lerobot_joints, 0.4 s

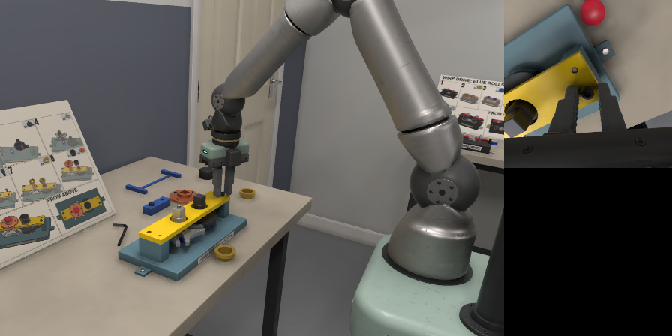R joints 1 28 -7 111 5 41 16, 516 -50 946, 0 0 -100, -44 -90 0, 20. Torso joints 545. Camera 52 833 1360, 38 -86 -33, -90 -43 8
{"j1.pos": 0.6, "j2.pos": 27.9, "j3.pos": -6.7, "j4.pos": 110.6, "j5.pos": 4.7, "j6.pos": 41.5, "j7.pos": 16.1, "grip.pos": 19, "t1.pos": 544.7}

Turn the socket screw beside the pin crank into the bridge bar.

{"j1.pos": 0.6, "j2.pos": 27.9, "j3.pos": -6.7, "j4.pos": 110.6, "j5.pos": 4.7, "j6.pos": 41.5, "j7.pos": 16.1, "grip.pos": 13, "t1.pos": 544.7}
